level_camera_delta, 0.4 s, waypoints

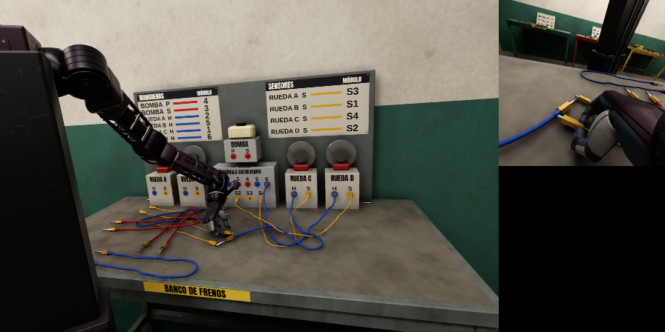R -115 420 844, 37 89 -27, -59 0 -81, 1, tips 14 27 90, 16 44 91, 5 37 53, -8 35 48, -18 34 43. Base. Camera 423, -2 22 97, 100 7 0

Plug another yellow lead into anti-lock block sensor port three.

R510468518500451502499t503512494i502489492m500500500r500501499l500501499 B500500500
